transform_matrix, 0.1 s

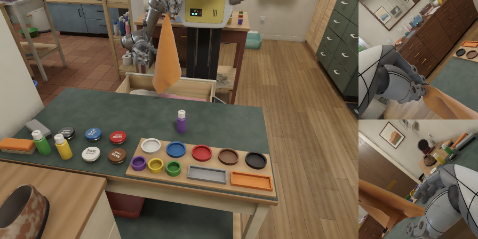R 550 -204 953, 56 83 -8, 83 -56 0, 48, tips 13 19 134, 25 83 135, 6 83 135, -11 84 131. L 638 -94 1152, 7 25 -97, -41 -88 -26, 0, tips 19 -51 133, 28 -57 137, 6 -46 132, -11 -51 131. Base. Camera 1506 62 1376, -77 -11 -63, -15 99 0
right matrix: 0.048 0.828 0.559 0.550 0.069 -0.561 0.825 -0.204 0.996 -0.001 -0.084 0.953; gripper: 0.048; thumb: 0.013 0.019 0.134; index: 0.025 0.083 0.135; middle: 0.006 0.083 0.135; ring: -0.011 0.084 0.131
left matrix: 0.911 -0.408 0.065 0.638 -0.410 -0.876 0.254 -0.094 -0.046 -0.258 -0.965 1.152; gripper: 0.000; thumb: 0.019 -0.051 0.133; index: 0.028 -0.057 0.137; middle: 0.006 -0.046 0.132; ring: -0.011 -0.051 0.131
base: 0.000 0.000 0.000

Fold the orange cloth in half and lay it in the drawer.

right matrix: 0.042 0.882 0.469 0.566 0.072 -0.471 0.879 -0.195 0.997 -0.003 -0.083 0.955; gripper: 0.047; middle: 0.006 0.082 0.135
left matrix: 0.912 -0.406 0.064 0.638 -0.409 -0.876 0.256 -0.094 -0.047 -0.259 -0.965 1.153; thumb: 0.021 -0.078 0.119; index: 0.020 -0.036 0.127; middle: 0.006 -0.042 0.130; ring: -0.011 -0.052 0.132
